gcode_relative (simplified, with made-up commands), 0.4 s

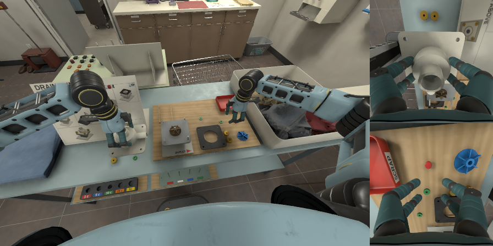R 483 -317 76, 1 0 -100, -100 6 -1, 39, tips 18 -28 131, 19 28 131, -19 28 131, -19 -28 131. L 390 176 171, 0 0 -100, 100 0 0, 60, tips 19 38 125, 19 -38 126, -19 -38 124, -19 38 124. Base. Head -9 54. Camera 125 -12 583, 57 -9 -82, -15 -99 0

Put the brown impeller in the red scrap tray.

T1 G91 G1 X-15.1 Y100.5 Z37.9 A-0.1 B0.3 C-8.2 S39.4
T2 G91 G1 X0.0 Y0.0 Z0.0 A0.0 B0.0 C0.0 S44.4
